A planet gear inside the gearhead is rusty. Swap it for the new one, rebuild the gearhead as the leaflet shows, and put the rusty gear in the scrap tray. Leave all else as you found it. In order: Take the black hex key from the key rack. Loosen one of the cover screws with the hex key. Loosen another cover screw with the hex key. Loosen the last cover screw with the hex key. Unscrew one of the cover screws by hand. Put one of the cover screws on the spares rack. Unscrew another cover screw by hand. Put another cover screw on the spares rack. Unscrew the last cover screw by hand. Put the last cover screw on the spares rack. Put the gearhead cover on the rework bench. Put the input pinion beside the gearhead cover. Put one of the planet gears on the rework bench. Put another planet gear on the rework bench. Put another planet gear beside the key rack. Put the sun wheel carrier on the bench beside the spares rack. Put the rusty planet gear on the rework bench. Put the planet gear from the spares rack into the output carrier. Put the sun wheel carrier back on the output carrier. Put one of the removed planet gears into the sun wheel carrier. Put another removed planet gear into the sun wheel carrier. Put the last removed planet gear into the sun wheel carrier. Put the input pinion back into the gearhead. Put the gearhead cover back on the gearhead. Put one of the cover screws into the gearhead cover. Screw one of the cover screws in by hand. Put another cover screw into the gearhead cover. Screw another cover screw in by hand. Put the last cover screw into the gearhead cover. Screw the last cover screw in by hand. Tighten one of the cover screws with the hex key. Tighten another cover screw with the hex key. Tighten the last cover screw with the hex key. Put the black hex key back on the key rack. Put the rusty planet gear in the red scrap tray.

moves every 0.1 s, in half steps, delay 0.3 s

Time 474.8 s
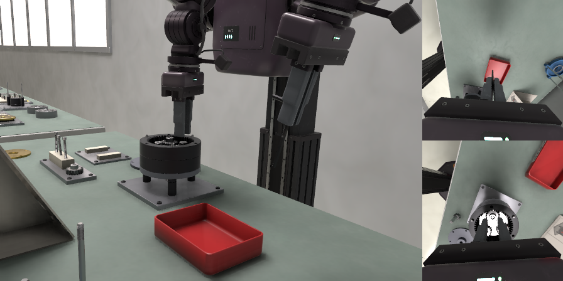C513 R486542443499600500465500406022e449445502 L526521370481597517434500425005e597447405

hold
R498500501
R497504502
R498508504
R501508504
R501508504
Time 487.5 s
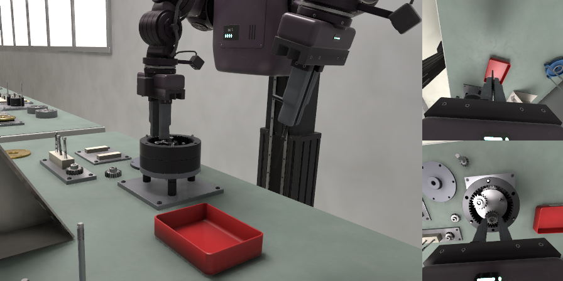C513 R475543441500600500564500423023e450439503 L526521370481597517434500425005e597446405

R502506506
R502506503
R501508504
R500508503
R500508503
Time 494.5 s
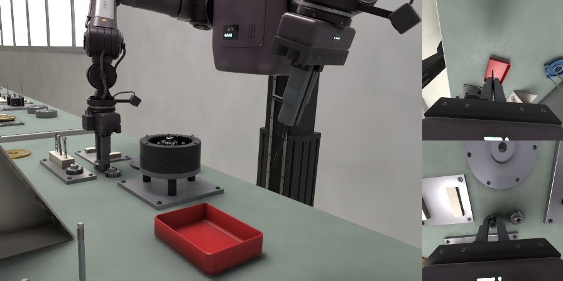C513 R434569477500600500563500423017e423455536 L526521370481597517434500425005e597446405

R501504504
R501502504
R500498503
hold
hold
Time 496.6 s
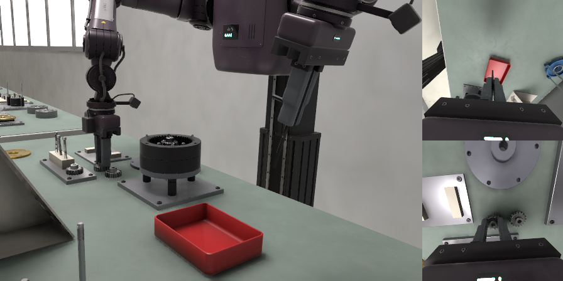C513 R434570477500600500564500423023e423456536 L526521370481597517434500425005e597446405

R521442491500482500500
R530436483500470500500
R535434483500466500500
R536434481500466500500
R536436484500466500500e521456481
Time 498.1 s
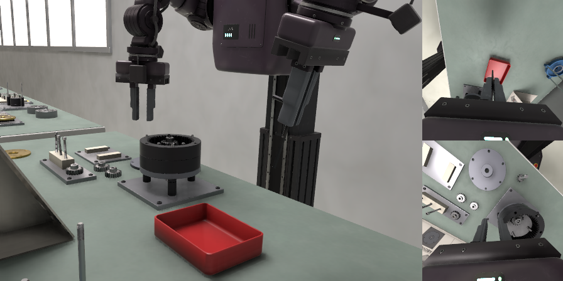C513 R464538460499600500599501488023e435435523 L526521370481597517434500425005e597446405

R550502476500474500500e536496458
R531514488500484500500
R509526498
R498526504
R498518504
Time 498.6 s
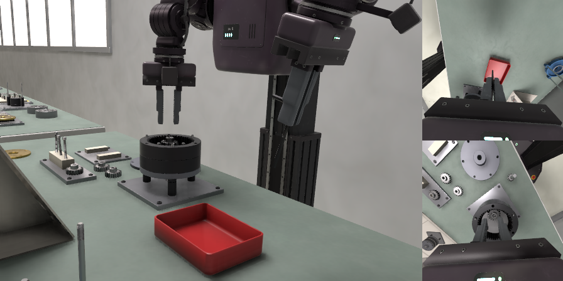C513 R478538453500600500599500515023e444434511 L526521370481597517434500425005e597446405

hold
hold
R502498503
hold
hold
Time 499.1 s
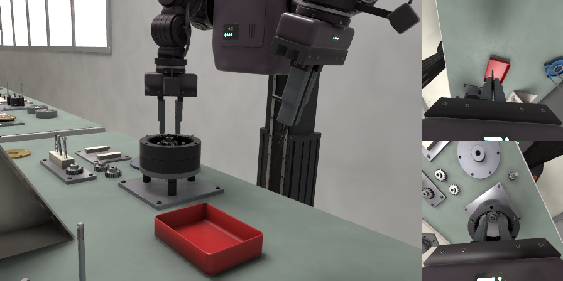C513 R479543452500600500599500517023e445437509 L526521370481597517434500425005e597446405

R498502504
R500506503
R500506503
R501506502
R500508503
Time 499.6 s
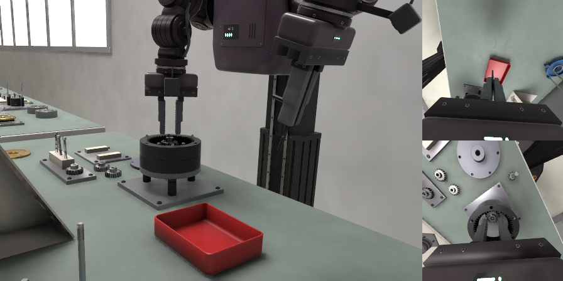C513 R479543452500600500599500517023e445437509 L526521370481597517434500425005e597446405

R500508503
R500508503
R501508504
R501506504
R501506504
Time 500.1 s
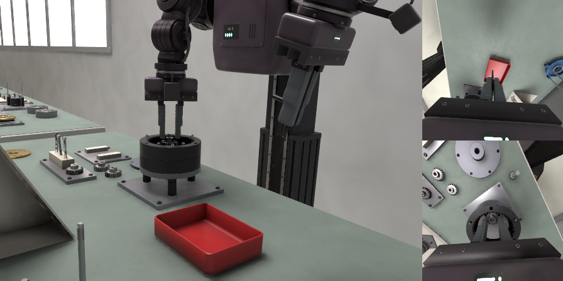C513 R479546452500600500599500517023e445438508 L526521370481597517434500425005e597446405

hold
hold
hold
R500500503500500500477
hold
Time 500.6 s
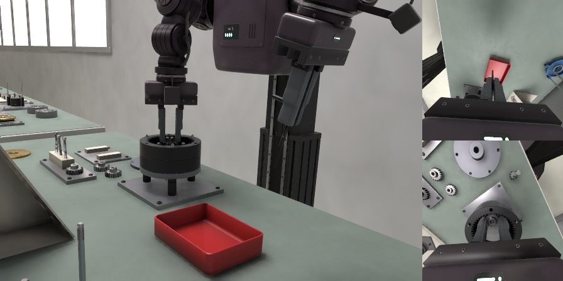C513 R479548452500600500599500517023e445440507 L526521370481597517434500425005e597446405

hold
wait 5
R501496502
R501494502
R501492504
R501490504
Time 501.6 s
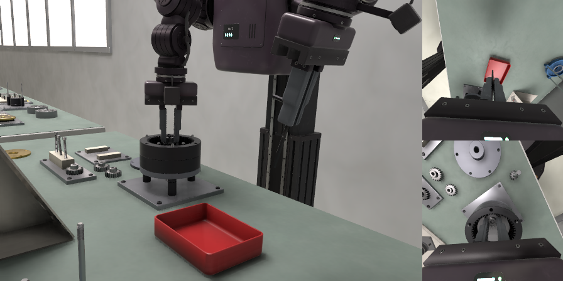C513 R479548452500600500599500517017e445440507 L526521370481597517434500425005e597446405

R501490504
R500488503
R500486503
R500486503
R501488504
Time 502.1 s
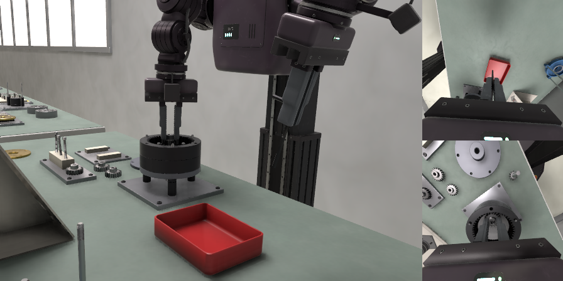C513 R479546452500600500598500517017e445439508 L526521370481597517434500425005e597446405

R500486503
R501486502
R502486503
R501488504
R498488504
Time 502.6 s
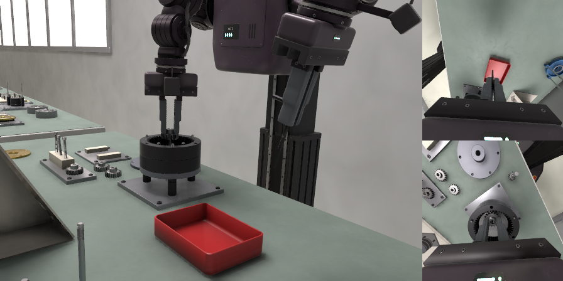C513 R479542452500600500599500517017e445437509 L526521370481597517434500425005e597446405

R500488503
R500486503
R500488503
hold
hold
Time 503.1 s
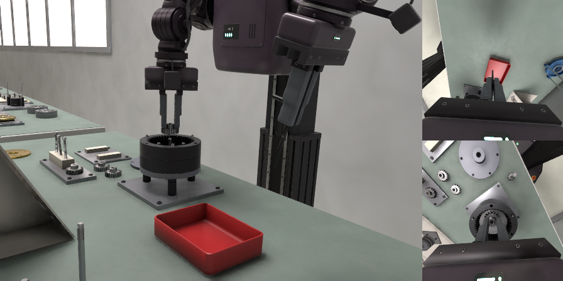C513 R479540452500600500599500517017e445435510 L526521370481597517434500425005e597446405

hold
R488498514
R474498528
R459496545
R448496557
R442496559e471488557
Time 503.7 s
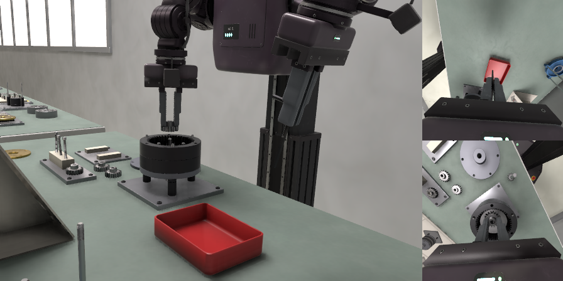C513 R479539452500600500598500517017e444434511 L526521370481597517434500425005e597446405

R444494558
R445496559
R445500559
R447516555
R447530552
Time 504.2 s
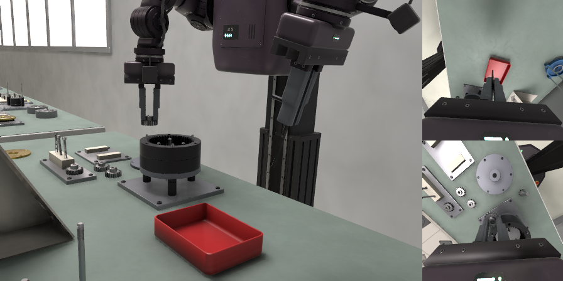C513 R464538466500600500599500517017e435432526 L526521370481597517434500425005e597446405

R449538551
R452542549e474538541
R464554539
R476566527e478556510
R484570518e480564503
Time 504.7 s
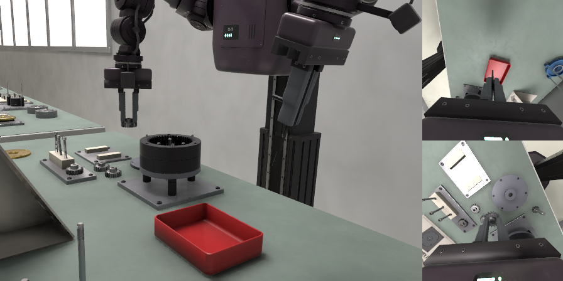C513 R449544481500600500598500517017e428435541 L526521370480597517434500425005e597446405

R488568514e483564501
R493556508e487558500
R498542504e491550502
R502530503
R501520502e497528500
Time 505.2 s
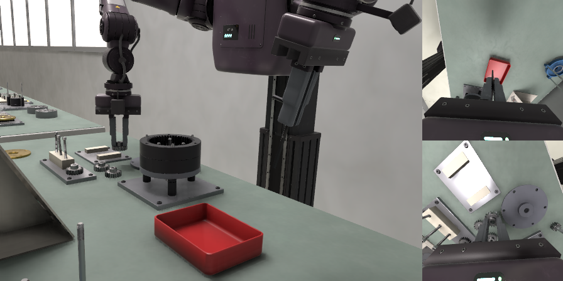C513 R442561487500600500599500517017e422450546 L526521370481597517434500425005e597446405

hold
R500502503
hold
hold
hold
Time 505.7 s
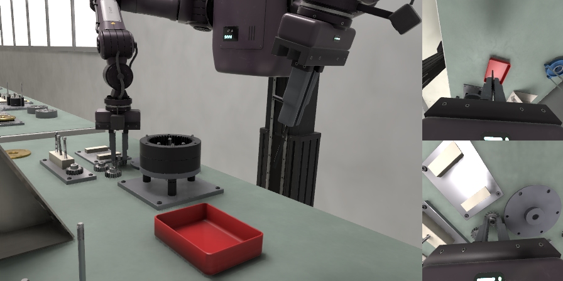C513 R442569487500600500599500517017e421459546 L526521370481597517434500425005e597447405

hold
R501502502
hold
R500502503
R500502503
R501504504
R500504503
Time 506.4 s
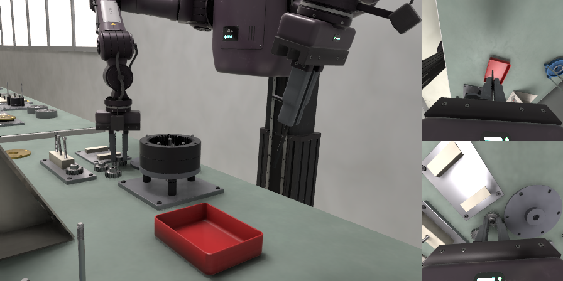C513 R442570487500600500599500517017e421460546 L526521370481597517434500425005e597447405

R500498503
hold
hold
hold
hold
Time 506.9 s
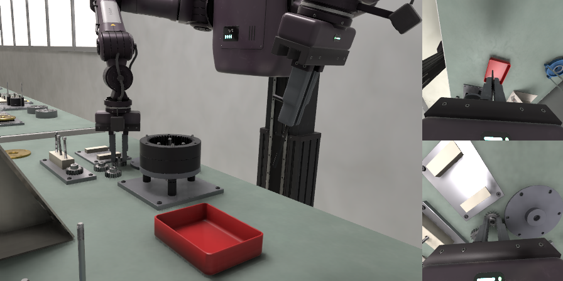C513 R442570487500600500599500517017e421460546 L526521370481597517434500425005e597447405

hold
R502500503500500500515
R502500503500500500506
hold
hold
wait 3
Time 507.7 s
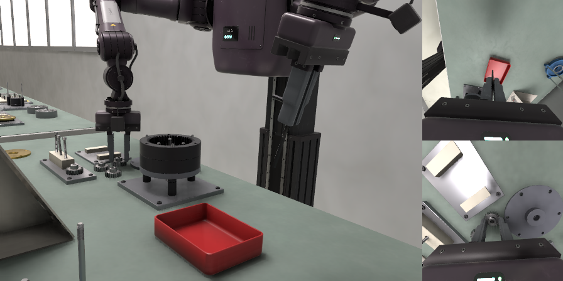C513 R442570487500600500599500517026e421460546 L526521370481597517434500425005e597447405

hold
R498490501
R498480501
R503466500
R507454499500500500503
R517440486499500498503
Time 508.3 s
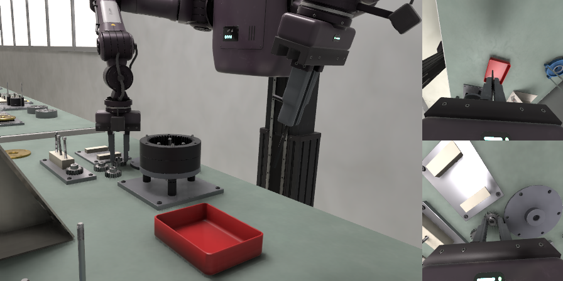C513 R442570487500600500599500517023e421460546 L526521370481597517434500425005e597447405

R527430476500500500503
R530426471500500500503
R530426471500500500497
R532426472
R536432471500500500493e518462468
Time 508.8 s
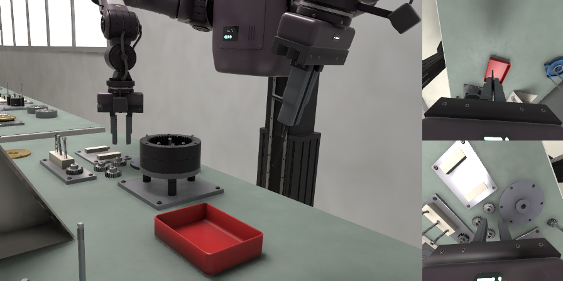C513 R445556484500600500599500517023e422453546 L526521370481597517434500425005e597447405

R546456461
R556482448e525482429
R560494444
R562496443
R563496444499502498503e537500427
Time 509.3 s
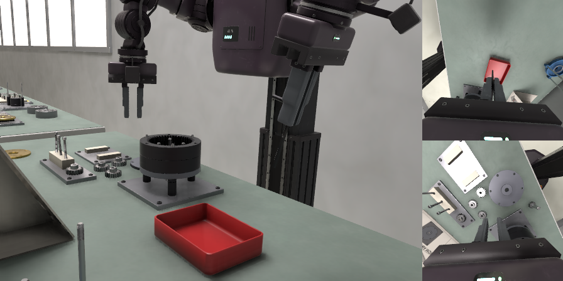C513 R454539476500600499599500517019e426444538 L526521370481597517434500425005e597447405

R562494446499502498497
R555496453
R547504463
R527514479
R507524497
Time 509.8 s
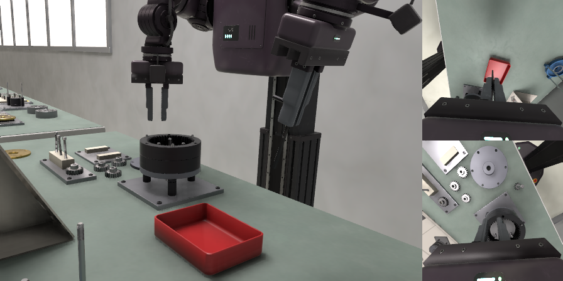C513 R472537458500600500599500516022e435442518 L526521370481597517434500425005e597446405

R498524504
R499516506
R500508503
hold
hold
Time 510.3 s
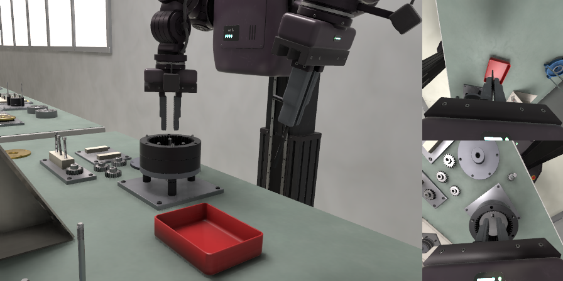C513 R479541453500600500599500516016e439446511 L526521370480597517434500425005e597446405

hold
R501498504
R501500504
R501504502
R501508502
R501510502
